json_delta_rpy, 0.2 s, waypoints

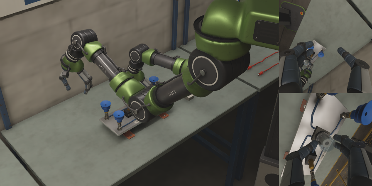R 569 -288 123, -36 -8 -93, -91 -21 37, 41, tips 0 -30 145, 12 29 147, -12 28 147. L 690 55 350, -7 -1 -100, 98 17 -7, 64, tips 0 41 145, 12 -40 146, -12 -40 146. Base. Camera -142 1070 1284, 38 -70 -60, -89 -46 -2

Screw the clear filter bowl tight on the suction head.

{"right": {"position": {"x": -0.1, "y": 1.3, "z": 0.0}, "rotation": {"roll": 0.2, "pitch": 0.5, "yaw": 21.0}, "grip": 0.38, "thumb": {"thumb_x": 0.0, "thumb_y": -4.0, "thumb_z": 0.0}, "index": {"index_x": 0.0, "index_y": 4.0, "index_z": 0.0}, "middle": {"middle_x": 0.0, "middle_y": 4.0, "middle_z": 0.0}}, "left": {"position": {"x": -0.2, "y": -0.1, "z": 0.1}, "thumb": {"thumb_x": 0.0, "thumb_y": 0.1, "thumb_z": 0.0}, "index": {"index_x": 0.0, "index_y": -0.3, "index_z": 0.0}, "middle": {"middle_x": 0.0, "middle_y": -0.1, "middle_z": 0.0}}, "base": {"forward": 0.1, "left": 0.1, "turn_left": 0.0}}
